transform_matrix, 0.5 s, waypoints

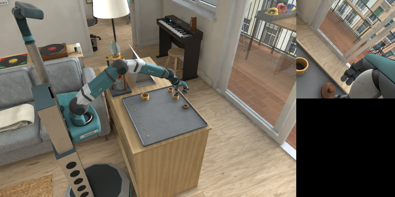R 783 -65 154, 0 -1 -100, 100 -9 0, 34, tips 15 23 124, 21 71 125, 4 74 125. Base. Camera -37 -1041 1094, 38 69 -62, 86 -51 -4
matrix: 0.090 0.996 0.002 0.783 0.996 -0.090 -0.014 -0.065 -0.014 0.003 -1.000 0.154; gripper: 0.034; thumb: 0.015 0.023 0.124; index: 0.021 0.071 0.125; middle: 0.004 0.074 0.125
base: 0.000 0.000 0.000

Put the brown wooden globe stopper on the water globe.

matrix: 0.124 0.992 -0.005 0.826 0.992 -0.124 -0.002 -0.083 -0.003 -0.004 -1.000 0.080; gripper: 0.037; thumb: 0.015 0.021 0.125; index: 0.021 0.074 0.126; middle: 0.004 0.073 0.125
